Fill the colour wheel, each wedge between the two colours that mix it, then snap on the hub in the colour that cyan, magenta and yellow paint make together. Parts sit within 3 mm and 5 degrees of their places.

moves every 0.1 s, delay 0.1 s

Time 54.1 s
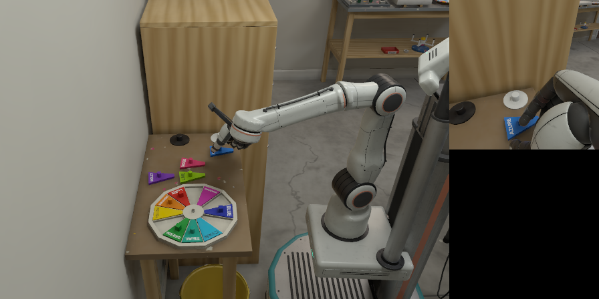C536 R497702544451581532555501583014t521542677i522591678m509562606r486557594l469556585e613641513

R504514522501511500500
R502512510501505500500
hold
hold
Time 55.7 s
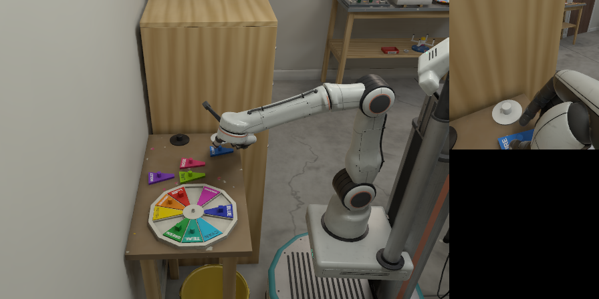C536 R499708552456581539566500575014t521542677i522591678m509562606r486558594l469556585e608641512

R500510501499500499500t500505500
R500508500t500505500i501494500
R501505500t500504500i501494500
R501503500t500504500i501495500
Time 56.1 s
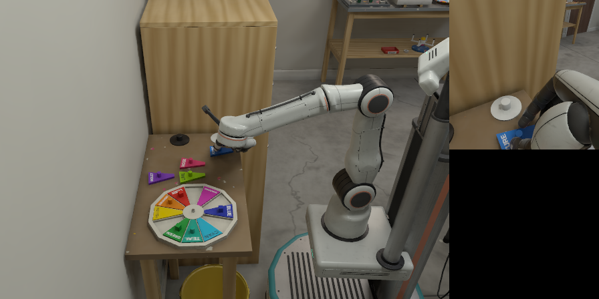C536 R499712552457581539566500575006t521547677i522585678m509562606r486558594l469556585e607641512

Rt500504500i501494500
Rt500504500i500497500
Rt500503499i500496498m500500499
Rt500506498i501493497m500500496r500500496l501500497
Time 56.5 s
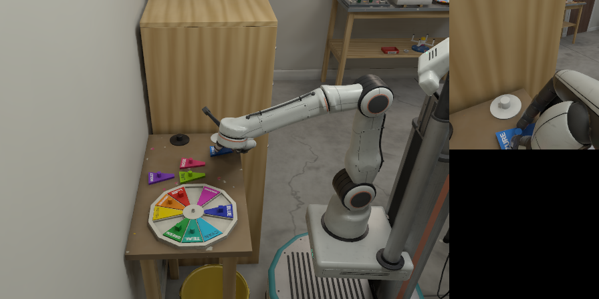C536 R499713552456581539566500575001t522549677i523581679m509562606r486557594l469556585e607641512

R500497501t500504498i501495498m500499495l501501496
R500489500m500500495r500500496
R498481497500498501500m500500495r500500496l501501496
R492474491500492501500m500500496r500500496
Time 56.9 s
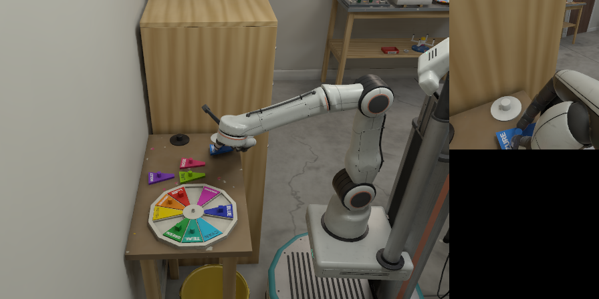C536 R499710552456581539566500575001t521549676i523581678m509562600r486558589l470557581e607641512

R489475488500489500500m500500496r500501496l500501497
R490483488500489500500
R493493492500492501500t501506499i501495499m500501497r500501498l500501498
Rt500505499m500501497r500501497l500500498
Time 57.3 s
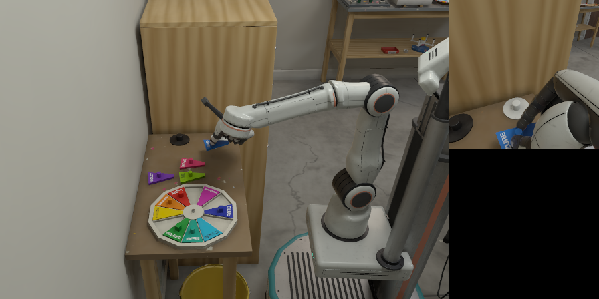C536 R494701546451581532554500584001t521549676i523580678m509563595r486558585l470558577e611641512

Ri500496499m500500498
Rt500504499r499501499
hold
R499498499500499501500m500500501
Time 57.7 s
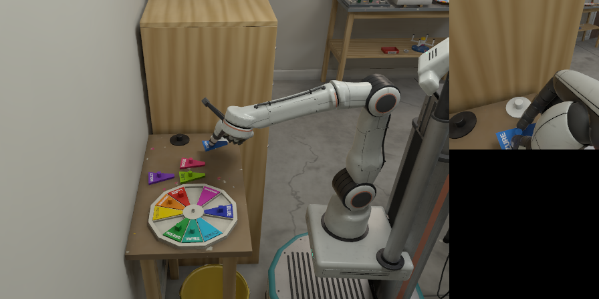C536 R494701546450581531553500585001t521549676i523580678m509563593r486559583l469558575e612641513

R496498496500496501500
R492498490500492500500
R486498483500485500500
R482498477499480501500t501505498i501495498
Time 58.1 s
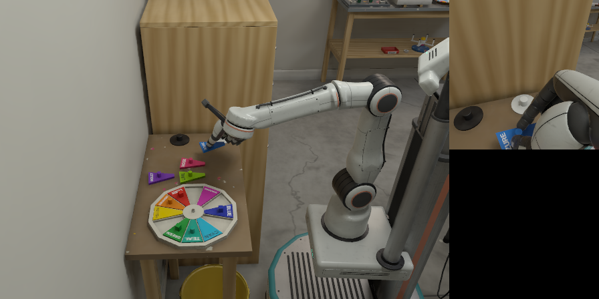C536 R489700541446581524541500591001t521549676i523581678m509563594r485559583l469558575e614641513

R480499473499476501500t501506498i501494498m500500499
R480499471499473501500t501507498i501493498m500500498r500501499l501501499
R482499470498472501500t501509498i501492498m500500497r500501498l500501498
R484499470498471501500t501510498i501491497m500501497r500501497
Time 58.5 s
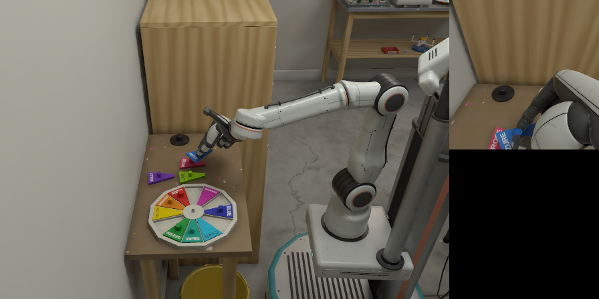C536 R481700529441581505510501600001t522549676i523580678m509563593r486560582l469558575e619641514

R486499470498471502500t501511497i502490496m500501497r500501498
R488499470497470502500l501501499
R492499471497472501500r500501499
R494498471498472501500
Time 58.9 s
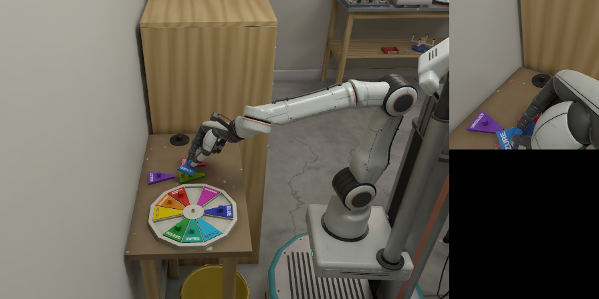C536 R474701512445580475463504593001t522550676i523580678m510564589r486561580l469560573e627642515

R497498473498474501500
R499498475498476501500
R500499478498478501500
R501499479498480501500
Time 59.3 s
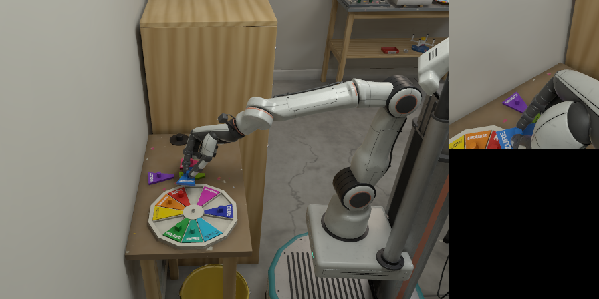C536 R474700501456579458435505576001t522550676i523580678m510564589r486561580l469560572e629642514

R503499481498481500500
R504498481499481500500
R505498480498481501500
R506499479498480500500
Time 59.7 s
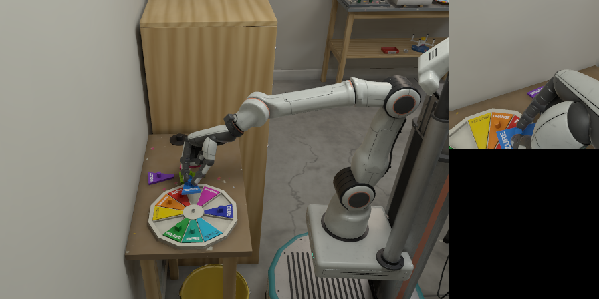C536 R476700491471579446416505554001t522550676i523580678m510564589r486561580l469560572e627642513

R508499478498479500500
R511499476498478500500
R514499474498477499500
R517499471498475499500
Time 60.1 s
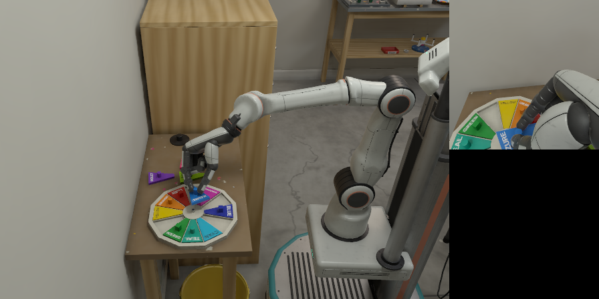C536 R481700479492579439402507521001t522550676i523580678m510564589r486561580l469560572e622641512

R519500470498473500500
R521502471497474499500
R522507474497476499500
R519512479498481499500
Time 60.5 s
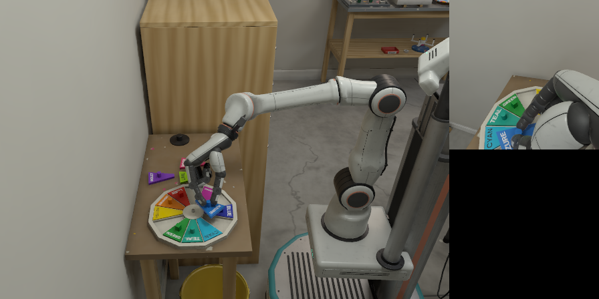C536 R491702466516578439402507484001t522550676i523580678m510564589r486561580l469560572e615641512

R512514487499488499500
R505511495499495499500
R503506499t501508498i501492498
Rt501505499i500495499
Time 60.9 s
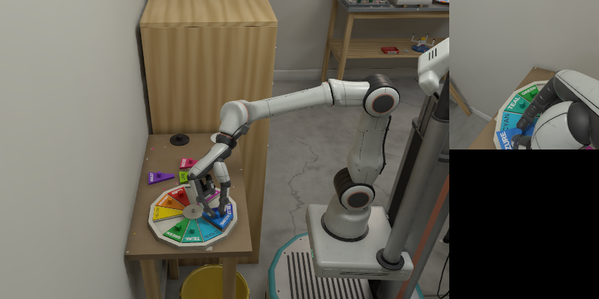C536 R495707463523578441404508473001t522550676i523580678m510564589r486561580l469560572e612641513

Rt501504499i500496499m500499501r500500501l500499501
R500499501m500499503r500499502l501499502
Rr500499502l501499502
Rm499500503r500499502l501499502
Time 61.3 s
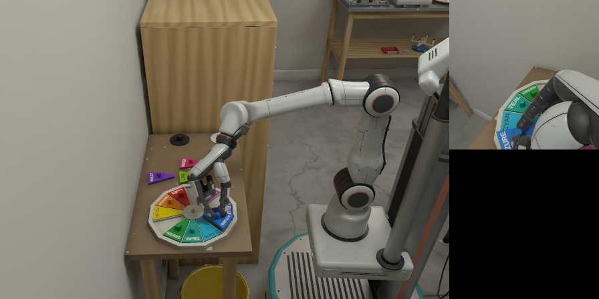C536 R495707463523577441404508473001t522550676i523581678m510563591r486560581l469559574e612641513

R500501501499497500500
R500503502497495499500
R500505503497496499500
R500506502
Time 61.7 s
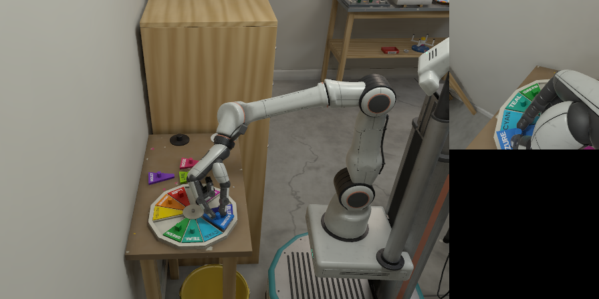C536 R495708463526576440405508468001t522550676i523581678m509563593r486560583l469558575e610641513

R499505501500500501500t500505498i501494498
R498503502501500502500t500503499i501496499
R500502501503500505500t500502500i500499500
R502503500504500508500t500500501i500501500
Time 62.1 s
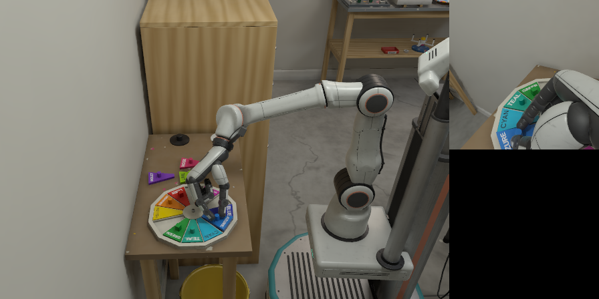C536 R494710464525577441406506468001t522549676i523580678m509563593r486560583l469558575e608641513

R503502499503500507500t500499500i499501500
Rt500498500i499502500
Rt500498499i499503500
Rt500495500i499505500r500500501
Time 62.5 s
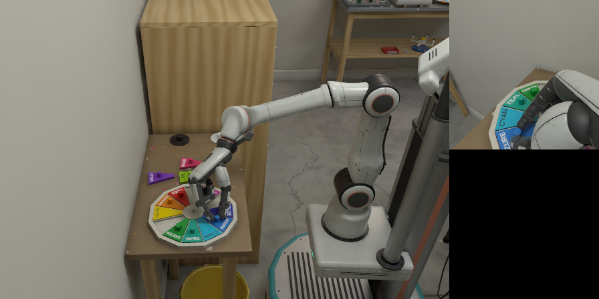C536 R494711464519580444405500468004t522548677i522582678m509563594r486560583l469558575e612641513

Rt500495500i500506500m500498505r500498504l501498503
Ri500504500m500498506r500498507l500498506
Rt499497500m500500503r500499506
Ri499501500m500500503r500500506l500500505
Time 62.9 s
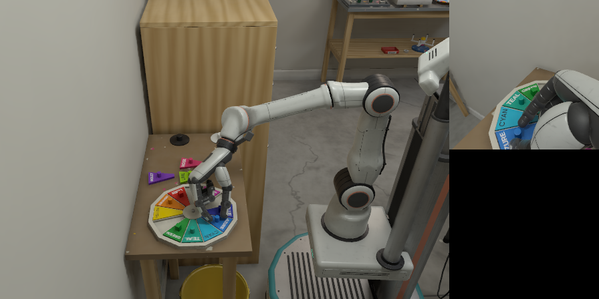C536 R494711464519580444405500468010t522543676i522587678m509562599r486557589l469556580e612641513

R501497500t499499500m500500503r500500503
R501490500m500500503r500500503
R499483505500501500500t500498500i500503500m500500503l501500501
R495480520500505500500t500499500m500500503
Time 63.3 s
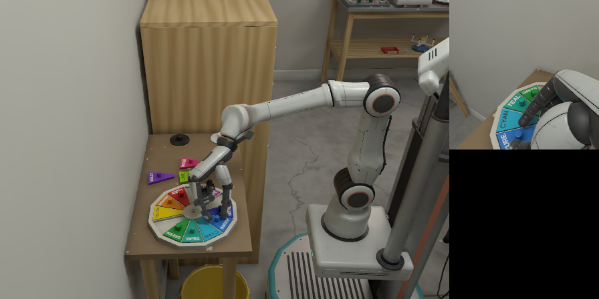C536 R494708464519580444405500468012t521542676i522588678m509562602r486558593l469556584e613641513

R490481536500510500500m500500503
R486487549500513500500i499501500
R484494557500515500500
R484498559500516500500
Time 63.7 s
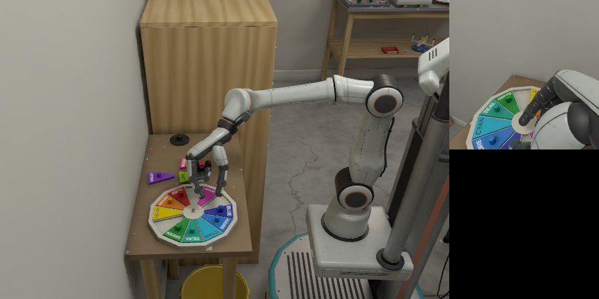C536 R488702484508580441401500486014t521541676i522591678m509562605r486558594l470556584e615641512

R483499561501517501500
R483500559501517501500
R483501561501517500500
R483502561501517500500
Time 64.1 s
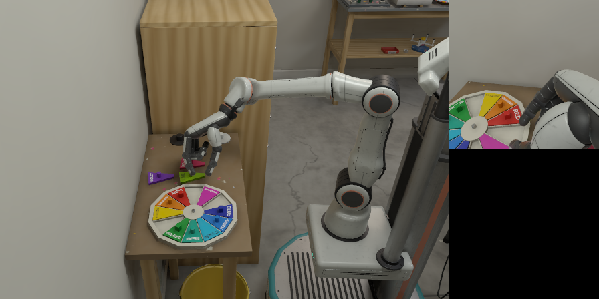C536 R480701510493580440401500512014t521541676i521591678m509562605r486558594l470556584e613641512

R484503558501517501500
R486507551501516501500
R488511543501513500500
R492514527501508500500
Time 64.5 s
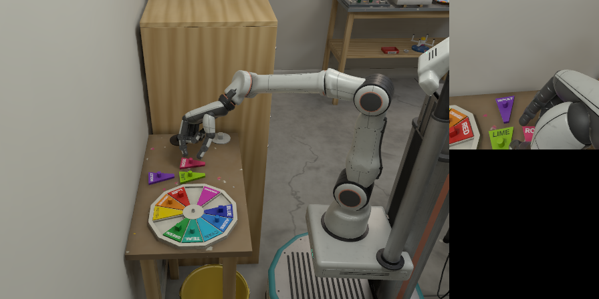C536 R473704533480580443406499533014t521541676i521591678m509562605r486558594l470556584e609641514

R496513512501504500500
R499508503
hold
R501500500
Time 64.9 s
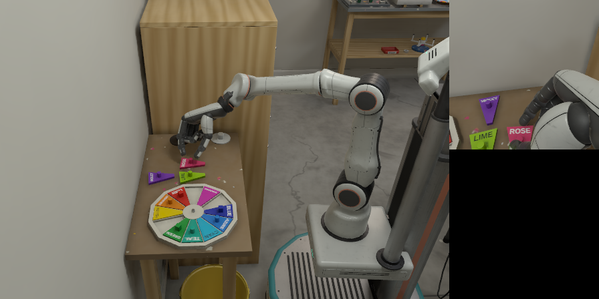C536 R472708536478580444407499536014t521541676i521591678m509562605r486558594l470556584e607641515

hold
R501500500
R501504500500501501500
R501508499t500503500i500496500
R501510499t500505500i500495500
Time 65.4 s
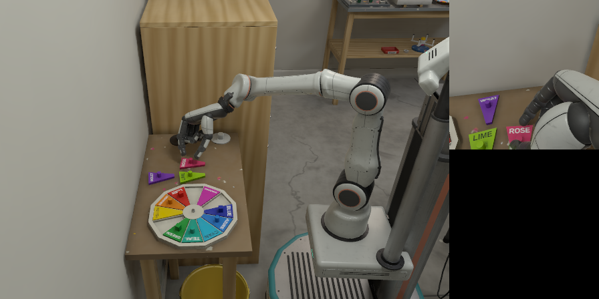C536 R472708536477580445407499537014t521541676i521591678m509562605r486558594l470556584e608641515

R501509500i501494500
R501507500t500504500i501494500
R501503500t500504500i501494500
Rt500504500i500494500
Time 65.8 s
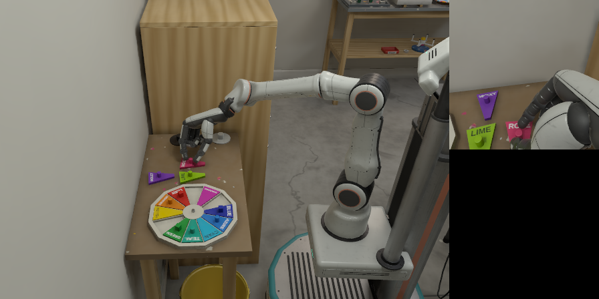C536 R472713536477580445407498537006t521546676i522584678m509562605r486558594l470556584e607641515

Rt500504500i501494500
R500500500t500501500i500497499
Rt500505498i501494497m500500498r500500498l500500499
Rt501510497i502491496m500499495r500500496l500500496
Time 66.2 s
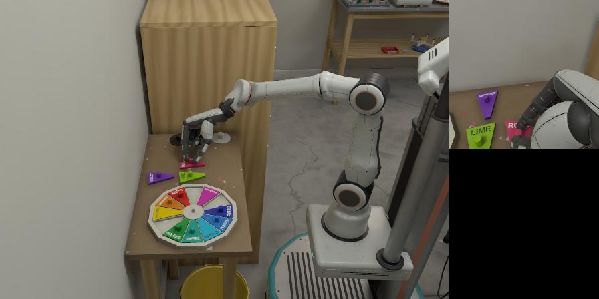C536 R472713536476580445407498537001t522548677i523580679m509562605r486558594l470556584e607641515

Rt501511496i502489496r500500496l501500496
R501494500m500500495r499500496l501501496
R501486500t500510497m500500495r499500496l501501496
R501478497500503501500r500500496
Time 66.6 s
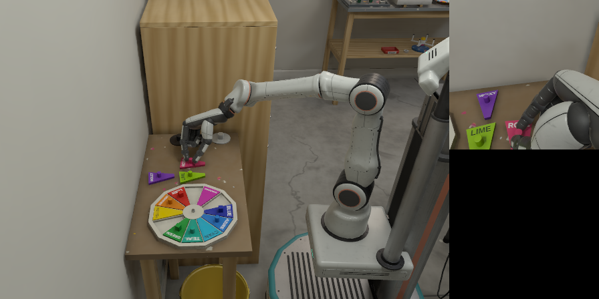C536 R472711536476580445407499537000t522549676i523579678m509561599r486557588l470557579e608641515

R503474492500508501500m500500496r500501496l500501497
R504476489501510500500m500500496r500501496l500501497
R503485491501508500500
R501494495500504500500m500501496r500501496l500501497
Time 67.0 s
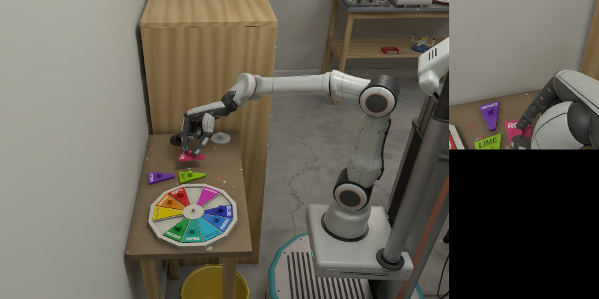C536 R473702533471580448411498546000t521549676i523579678m509562594r486558584l470558575e615641511

hold
hold
R501499498500502500500t501505499i501495499m500501498r499502499
R502498495500504501500t501504499i500496499m500501500r499502500l501500501
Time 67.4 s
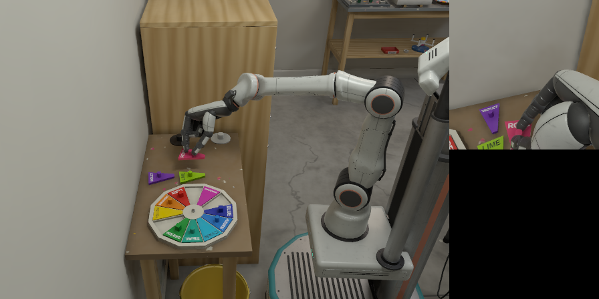C536 R473701532469580449413498550000t521549676i523579678m509563590r486559580l469559573e617641510

R503498492500507501500t501505499m500500502r499501502l501500502
R504499490500510500500t501505499r500500502l501499502
R504499488500511500500m500500502
R504499487500512500500t501506498i501494498
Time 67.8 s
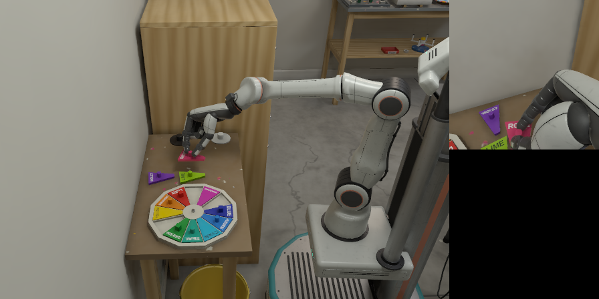C536 R473701529463579452419497558001t521549676i523580678m509563592r485560582l469559574e622641509

R503499488500511500500t501508498i501493498m500500499r500501499l500501499
R503499489500511501500t501509498i501492498m500500498r500501498
R503500490500510500500t501510498i501491497m500501498l500501498
R503500489500510500500t501510497i502489496m500501498r500501498
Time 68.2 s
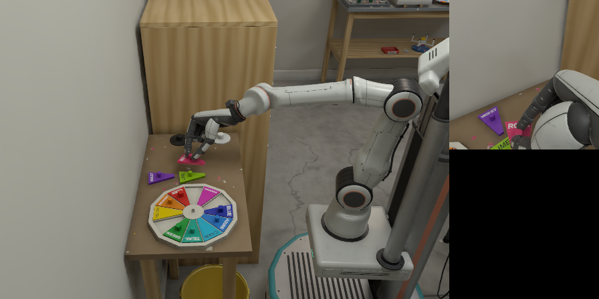C536 R474700524455579459430497571001t522549676i523580678m509563591r486561581l469559574e629643509

R503501489500510500500
R503500488500510500500
R502499487500512500500t501511497
R503500485500514500500
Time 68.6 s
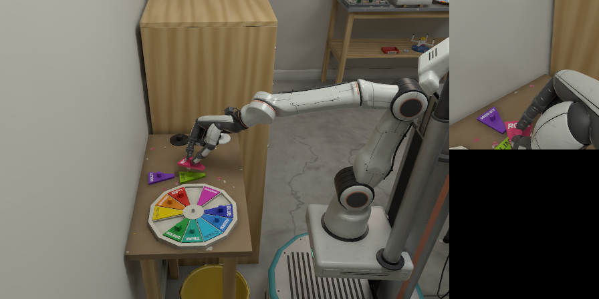C536 R475700520448578466441497581001t522549676i523579678m510564590r486561580l469559572e633643511

R503501481501517501500
R504501478501520501500
R503500476501521501500
R503500475500522500500
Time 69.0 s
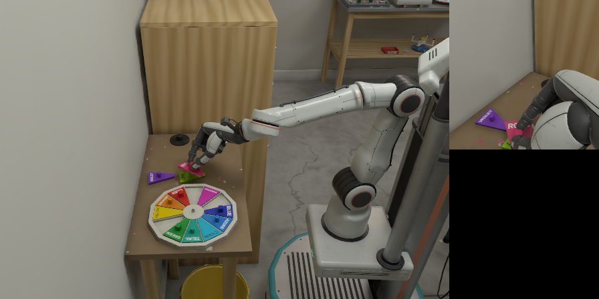C536 R476700511439577483468495595001t521549676i523579678m510564589r486561580l469559572e627642517

R503501475500522500500
R503501473500523500500
R503503473500523500500
R503505474501523500500
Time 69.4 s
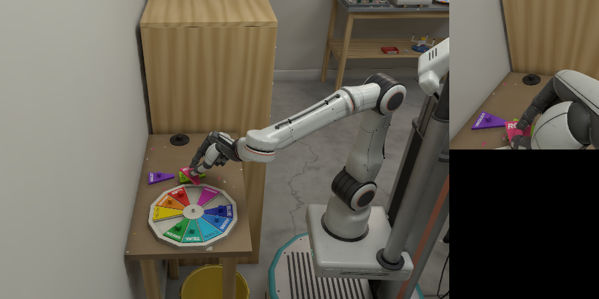C536 R478700503435576503498494600001t521549676i523579678m510564589r486561580l469559572e614641514

R502509476501521500500
R501514481500517500500
R501516489500510499500
R501514496499505499500
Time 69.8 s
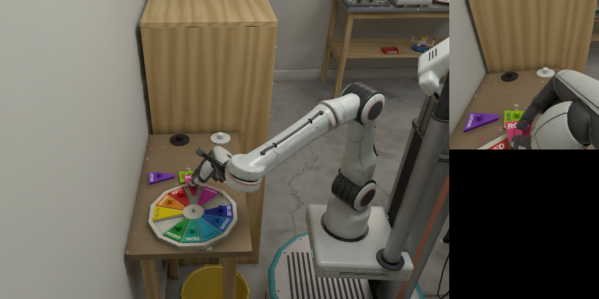C536 R478703493439575525530494595001t521549676i523579678m510564589r486561580l469559572e595643501

R502508500
Rt502507498i501494498
R501500501t501504499i500497499m500499501r499500500
Rm500499502r499499502l501499502
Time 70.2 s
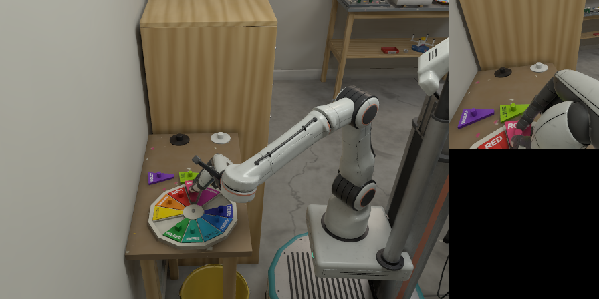C536 R479706492440575526533494594001t522549676i523579678m510564589r486561580l469559572e594643500

R500500501500500499500m500499503
R500501500502500498500r500499502l501499502
R500502500503500497500
R500505500
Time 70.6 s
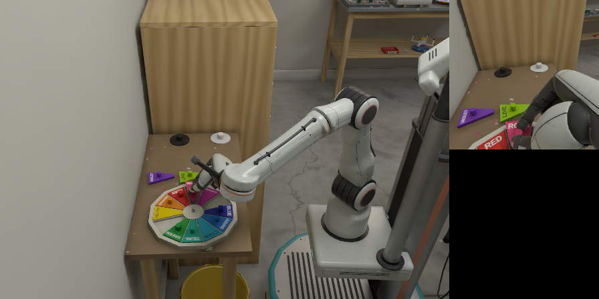C536 R479707492441576527532492594001t522549676i523580678m510563592r485560582l469558575e592644499

R500506501500500499500
R501505500499500500500
R501503498497500500500t500503499i500497499m500500501r500500501
R501503500493500500500t500501500i500499500r500500501
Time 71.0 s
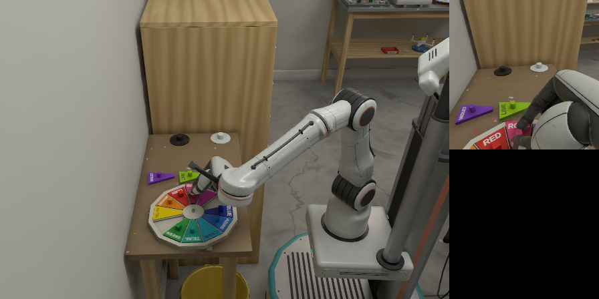C536 R479710491442577527532491594001t522549676i523580678m510563593r486560583l469558575e592644499

R501503503491500499500t500499500i500501500m500500499r500500499
R501501504494500499500t500499500i500501500m500500499r500500499
Rt500498500i500502500
Rt500497500i500503500
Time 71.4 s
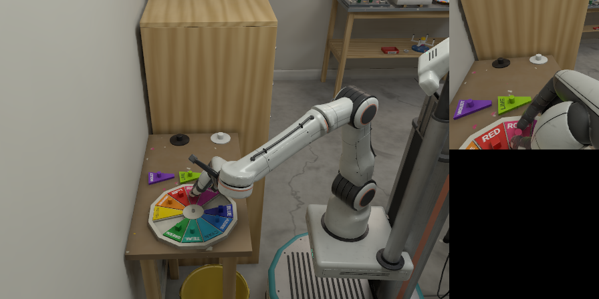C536 R479711492443580520532500595003t522548676i523581678m510563592r486560582l469558575e593643501

Rt499495500i499504500
Rt499495500
Rt499495500
R501497500
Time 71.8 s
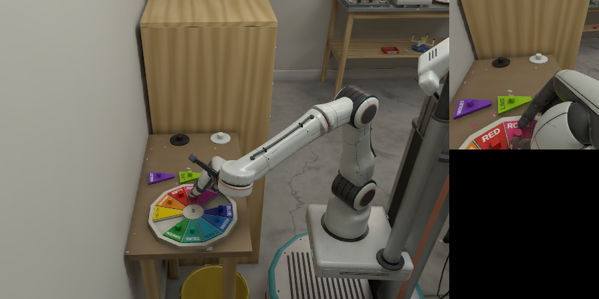C536 R479711492443580520532500595008t522545676i522585678m510563592r486560582l469558575e593643501

R501492500
R499484506500502501500t499497501i499506500m500500503r500498504l500498503
R497477515500505501500t500500501r500496505l501497504
R494480527500509500500t500501500m499497507r500497505l501497504
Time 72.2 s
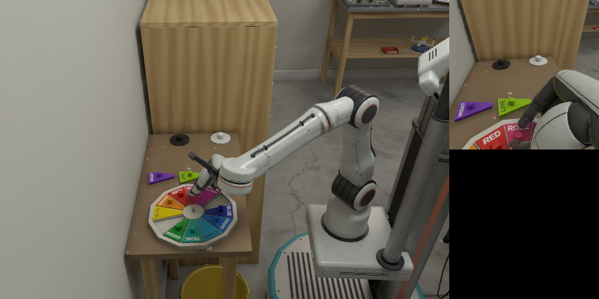C536 R478706493443579521534500594015t521540677i522588678m510563594r486558585l469556577e593643501

R491488540500514500500i500502500m499498506r500498504l501498504
R490500544501515501500m499498506r500500503l501500502
R492508539501513501500m500500503r500500503l501500502
R495512526501509501500m500500503l501501502
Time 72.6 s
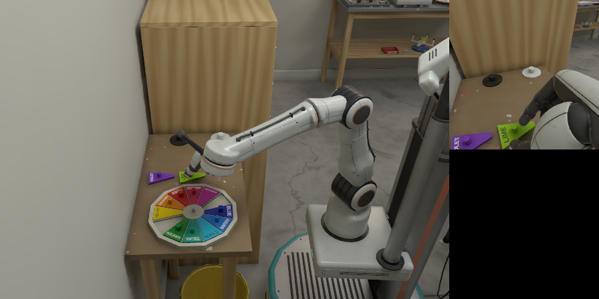C536 R475702508447580530550500587013t521542677i522592678m509560601r486556590l470554581e589644502

R498513513501505501500m500501503r500501502
R500510505r500501502l500501502
R501504501m500501502r500501502
hold
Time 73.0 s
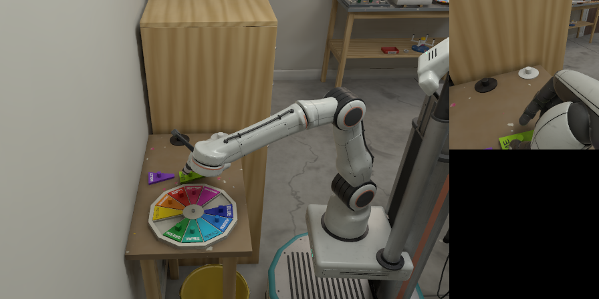C536 R474708515449579535557500582014t521542676i522592678m509561605r486557593l470555584e585645502

Rl500500501
hold
R501502501
R501506501
R501509501t500505500i500494500
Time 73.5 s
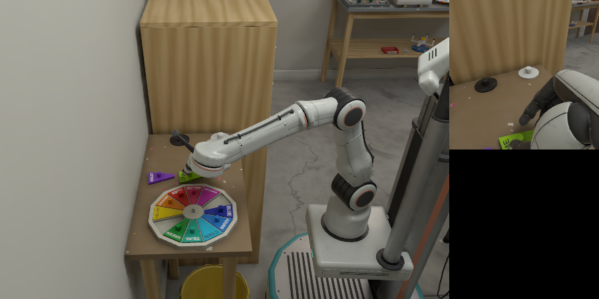C536 R474708515449579535557500582014t521542676i522592678m509561605r486557594l470555585e585645502

R501509501500501500500
R501507500i501494500
R501504500t500504500i501494500
R501502501t500504500i501494500
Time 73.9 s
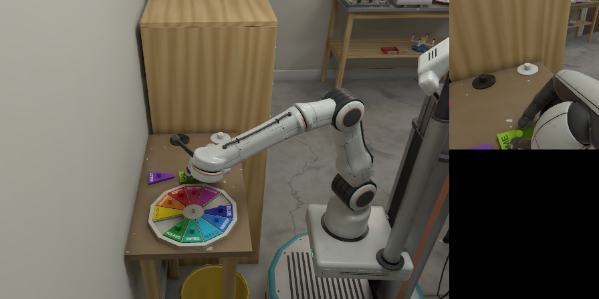C536 R474712515450579536558500582006t522546676i522585679m509561606r486557594l470555585e584646501

Ri500494500
Rt499501500
Rt500504499i501495498m500500499r500500499l500500499
Rt500508498i501492497m500500496r500500496l501501497
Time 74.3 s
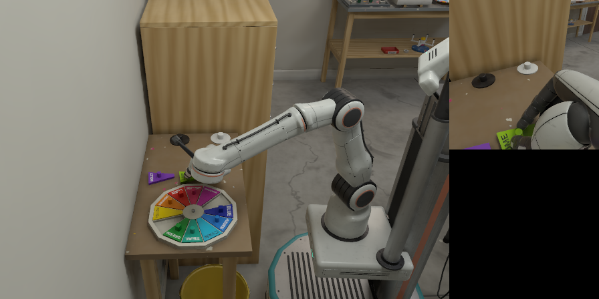C536 R474713515450579536557500582001t522548677i522581679m509561606r486557594l470555585e584646501

R500496500t500512496i502489495m500499495l501501496
R500488500t500510497i502490497m500500495r500500496l501501496
R499479493500498501500t500506498i501494498m500500495r500500496l501501496
R497473480500495501500t500503499i500496499m500500495r500500496
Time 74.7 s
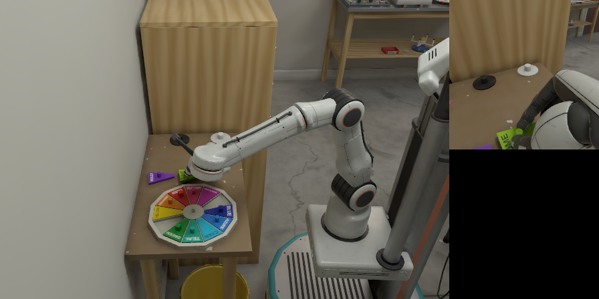C536 R474709515450579535557500582000t522550676i523580678m509561600r486557589l470556580e584646501

R496476475500495501500m500500496r500501496l500501497
R496486479500496501500t501505499i501495499m500501496l500501497
R497494487500497501500t501507498i501494498m500501497r499501497
Rt501505498i501495498m500501497r499501497l500501498
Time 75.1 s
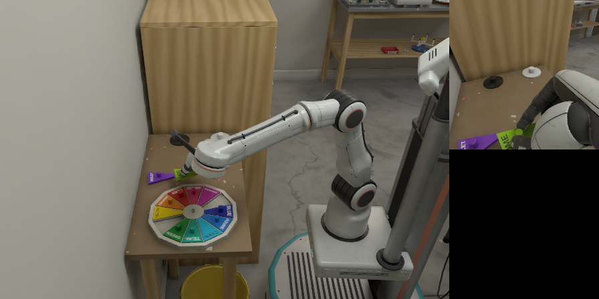C536 R472701505446578532551500586001t521549676i523580678m509562594r486558584l470558576e585646500

Rt501505499r499502498
R501500501
Ri500496499m500500501r500501501l501499501
R500499498499499501500
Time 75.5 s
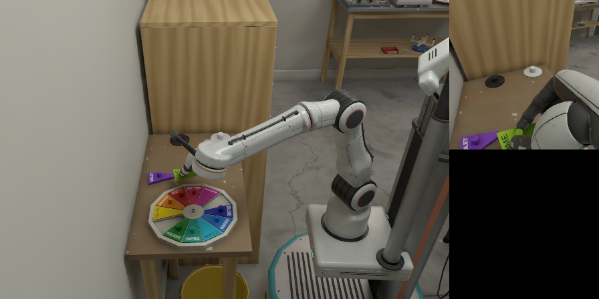C536 R472701504446578531551501586001t522549677i523580678m509563592r486559582l469558575e585646499

R499498493499498501500
R498497483499497501500
R495498472499494502500
R493499462498492503500
